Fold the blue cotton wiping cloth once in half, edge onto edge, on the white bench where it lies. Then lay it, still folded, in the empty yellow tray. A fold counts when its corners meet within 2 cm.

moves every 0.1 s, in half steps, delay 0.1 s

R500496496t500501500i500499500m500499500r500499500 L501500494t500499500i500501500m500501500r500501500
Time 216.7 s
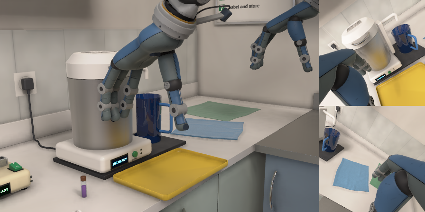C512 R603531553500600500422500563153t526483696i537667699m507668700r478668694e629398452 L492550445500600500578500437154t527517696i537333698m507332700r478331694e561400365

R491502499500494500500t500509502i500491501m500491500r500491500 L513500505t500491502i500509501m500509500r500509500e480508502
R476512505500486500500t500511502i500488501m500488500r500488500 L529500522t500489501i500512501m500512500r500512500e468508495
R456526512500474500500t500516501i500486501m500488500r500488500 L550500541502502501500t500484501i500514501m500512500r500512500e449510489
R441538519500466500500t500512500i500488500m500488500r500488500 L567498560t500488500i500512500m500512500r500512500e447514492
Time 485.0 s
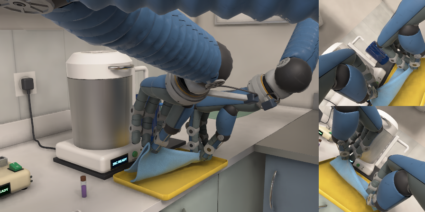C512 R525581476473594519422467553000t526562698i538586701m507582699r478580694e633481523 L495568454468591527525535410000t528436699i538412701m507417701r478419694e477483312

R503500495501496498500e498506499 L507514481499492495500
R503500495501498498500e499506502 L506514482499494495500
R503500495501498498500e499506502 L507514483500494493500
R502500497501498498500 L507508488
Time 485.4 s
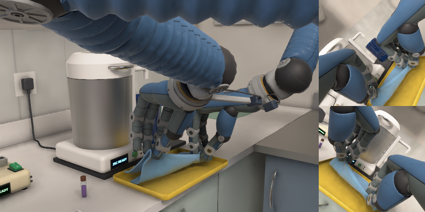C512 R526582475474595519420468551000t526562698i538586701m507582699r478580694e632481522 L496571450471592525531534411000t528436699i538412701m507417701r478419694e477485310

hold
L502498497
R503496499
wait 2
L503496499
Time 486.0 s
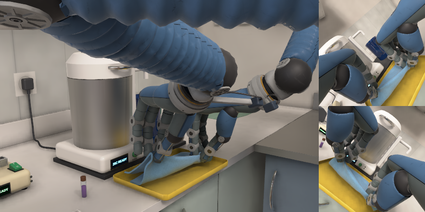C512 R526582475474595520420468550000t526562698i538586701m507582699r478580694e632481522 L496572449472593525532533411000t528436699i538412701m507417701r478419694e477486310

L505496496500498500500
R505498496502498501500 L508498493501496498500
R506498494503496499500 L512498488501494498500
R510498492 L513500486499494497500
R510498492501496498500 L513500486499494497500
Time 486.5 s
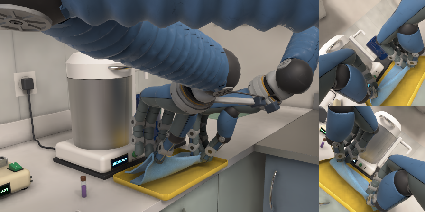C512 R526582474474594520419468549000t526562698i538586701m507582699r478580694e632481522 L498572448472593524535533412000t528436699i538412701m507417701r478419694e477486309

R510498492501496498500 L513500486499494497500
R507498492501494498500 L514500487500494496500
R507498492 L514500487500492496500
R507498492500494500500 L513500486499492497500
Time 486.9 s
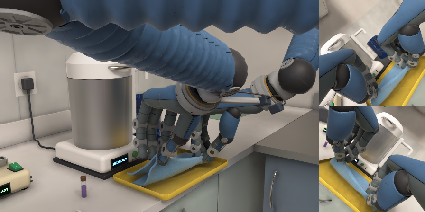C512 R527582473475595520417468546000t526562698i538586701m507582699r478580694e632480522 L500573445473593524539533414000t528436699i538412701m507417701r478419694e477487309

R507498492 L514500487499494497500
R506498494500496500500 L512500488499494497500
hold
L505498496
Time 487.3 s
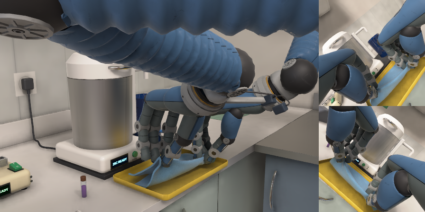C512 R528583472474595519416468545000t526562698i538586701m507582699r478580694e633480523 L501573444474594523542532415000t527436699i538412701m507417701r478419694e477488310

hold
hold
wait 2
R498486508502498501500 L499486506502500501500
R492474518 L496474514503498502500
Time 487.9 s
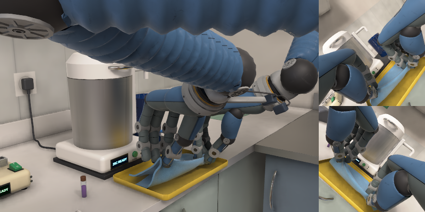C512 R528583472474595519416468544000t526562698i538586701m507582699r478580694e633480523 L501573444474594522543532415000t527436699i538412701m507417701r478419694e477487310

R486462529502496501500e527480509 L495462520503496502500
R484456532501496503500 L493456524503496502500
R484456535501496503500 L494454526502496504500
R484456532502496504500 L491452527504496505500
